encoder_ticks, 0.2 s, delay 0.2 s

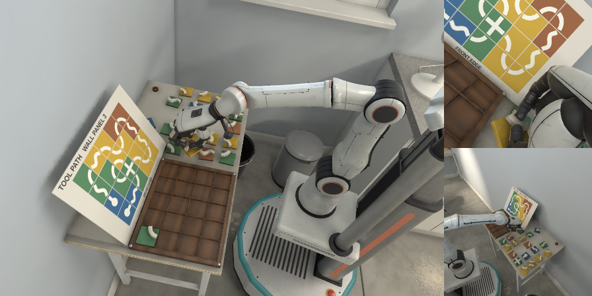R joints -6 -6 118 6 33 -31, 594 106 60, 7 0 -100, 95 31 7, 0, tips 25 52 154, 26 81 156, 9 64 89, -14 60 79, -31 59 72. Torso joints 281. Base. Camera 312 756 930, 14 -62 -77, -93 -35 11
1977,1980,3386,2115,2426,1697,0,25,52,154,26,81,156,9,64,89,-14,60,79,-31,59,72,281,0,0,2048

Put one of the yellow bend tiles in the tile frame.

1901,2025,3349,2322,2545,1290,0,26,58,151,27,75,153,9,64,89,-14,61,79,-30,59,73,281,0,0,2048
